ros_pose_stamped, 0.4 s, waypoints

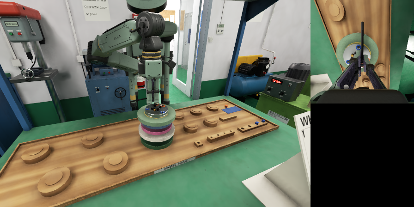R 685 -2 190, 0 0 -100, -99 -13 0, 4. Base. Camera 1175 -23 418, -89 6 -45, 7 100 -1
pose: {position: {x: 0.6855, y: -0.0024, z: 0.1904}, orientation: {x: -0.751, y: 0.660, z: 0.000, w: 0.001}}
gripper: {position: 0.0039}
base: {forward: 0.0000, left: 0.0000, turn_left: 0.000}

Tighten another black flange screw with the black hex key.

pose: {position: {x: 0.6903, y: 0.0013, z: 0.1908}, orientation: {x: -0.963, y: 0.269, z: -0.001, w: -0.001}}
gripper: {position: 0.0000}
